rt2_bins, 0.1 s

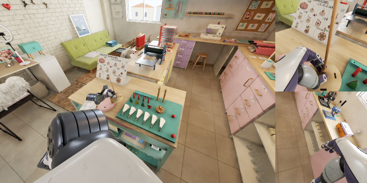R 514 -137 423, 0 0 -100, 96 -29 0, 96, tips 15 -12 123, 21 106 124, 4 106 125, -13 107 122, -28 104 102. L 337 655 132, 69 -15 -70, -24 -97 -3, 9, tips 16 -34 124, 24 -58 125, 6 -57 125, -10 -43 56, -22 -41 51. Head 51 42. Camera 103 65 720, 47 58 -67, 77 -63 0

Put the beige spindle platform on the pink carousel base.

0 128 128 128 128 128 128 0 128 128 128 128 128 128 128 128 128 128 128 128 128 128 128 115 146 122 127 128 128 255 128 128 128 128 128 128 128 128 128 128 128 128 128 128 128 128 128
